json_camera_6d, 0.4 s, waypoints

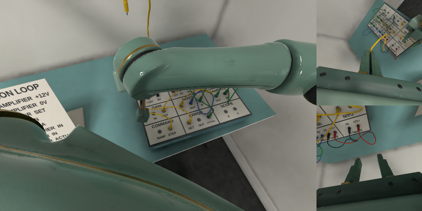R -58 -78 414, -18 -12 98, -96 26 -15, 40. L -71 -298 234, 58 21 79, -52 84 17, 3. Base. Head 26 60. Camera 607, 0 -49 -87
{"right": {"position": [-0.058, -0.078, 0.414], "rotation": [0.231, 0.959, 0.162, -0.955, 0.255, -0.149], "gripper": 0.040}, "left": {"position": [-0.071, -0.298, 0.234], "rotation": [0.624, 0.504, -0.597, -0.519, 0.839, 0.166], "gripper": 0.003}, "base": [0.000, 0.000, 0.000], "head": [0.448, 1.052]}

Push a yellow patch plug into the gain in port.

{"right": {"position": [-0.059, -0.077, 0.414], "rotation": [0.231, 0.959, 0.162, -0.955, 0.256, -0.148], "gripper": 0.040}, "left": {"position": [-0.072, -0.297, 0.234], "rotation": [0.624, 0.504, -0.597, -0.518, 0.839, 0.167], "gripper": 0.000}, "base": [-0.048, -0.049, 0.001], "head": [0.447, 1.053]}
